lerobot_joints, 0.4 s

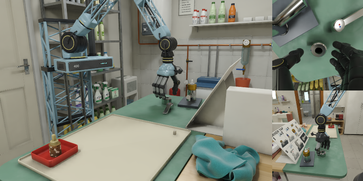R joints -28 42 -7 106 9 33 114, 655 256 924, 0 1 -100, -14 -99 -1, 85, tips 0 -55 176, 30 52 178, 0 53 178, -30 52 178. Torso joints 581. Camera 1378 -645 1216, -72 65 -23, 68 74 -2
{"j1.pos": -28.4, "j2.pos": 41.7, "j3.pos": -6.8, "j4.pos": 106.0, "j5.pos": 9.1, "j6.pos": 32.6, "j7.pos": 113.9, "grip.pos": 56, "thumb_x.pos": 0.0, "thumb_y.pos": -54.7, "thumb_z.pos": 175.8, "index_x.pos": 30.3, "index_y.pos": 52.2, "index_z.pos": 177.8, "middle_x.pos": 0.0, "middle_y.pos": 53.2, "middle_z.pos": 178.0, "ring_x.pos": -30.3, "ring_y.pos": 52.4, "ring_z.pos": 177.8, "t1.pos": 580.6}

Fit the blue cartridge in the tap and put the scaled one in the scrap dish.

{"j1.pos": -28.6, "j2.pos": 44.6, "j3.pos": -6.7, "j4.pos": 105.9, "j5.pos": 9.5, "j6.pos": 30.3, "j7.pos": 113.8, "grip.pos": 35, "thumb_x.pos": 0.0, "thumb_y.pos": -37.7, "thumb_z.pos": 175.8, "index_x.pos": 30.3, "index_y.pos": 35.4, "index_z.pos": 177.8, "middle_x.pos": 0.0, "middle_y.pos": 36.8, "middle_z.pos": 178.0, "ring_x.pos": -30.3, "ring_y.pos": 35.6, "ring_z.pos": 177.8, "t1.pos": 580.6}
